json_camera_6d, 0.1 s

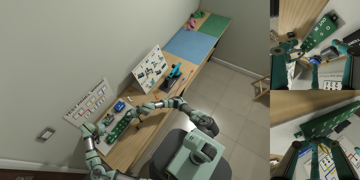R -71 237 1267, -68 41 61, -70 -15 -69, 5, tips 0 -7 147, 12 7 149, -9 5 150. L -214 315 1124, 43 28 86, -74 66 16, 104, tips 0 60 147, 52 -30 147, -52 -30 146. Base. Camera 2069, -10 -52 -85
{"right": {"position": [-0.071, 0.237, 1.267], "rotation": [0.196, 0.900, -0.388, -0.705, -0.146, -0.694], "gripper": 0.005, "thumb": [0.000, -0.007, 0.147], "index": [0.012, 0.007, 0.149], "middle": [-0.009, 0.005, 0.150]}, "left": {"position": [-0.214, 0.315, 1.124], "rotation": [0.520, 0.700, -0.489, -0.737, 0.658, 0.158], "gripper": 0.104, "thumb": [0.000, 0.060, 0.147], "index": [0.052, -0.030, 0.147], "middle": [-0.052, -0.030, 0.146]}, "base": [0.000, 0.000, 0.000]}

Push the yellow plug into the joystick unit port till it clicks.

{"right": {"position": [-0.072, 0.238, 1.267], "rotation": [0.197, 0.900, -0.388, -0.705, -0.145, -0.694], "gripper": 0.000, "thumb": [0.000, -0.007, 0.147], "index": [0.008, 0.005, 0.147], "middle": [-0.004, 0.004, 0.148]}, "left": {"position": [-0.214, 0.315, 1.125], "rotation": [0.520, 0.700, -0.489, -0.736, 0.658, 0.158], "gripper": 0.104, "thumb": [0.000, 0.060, 0.147], "index": [0.052, -0.030, 0.146], "middle": [-0.052, -0.030, 0.146]}, "base": [0.000, 0.000, 0.000]}
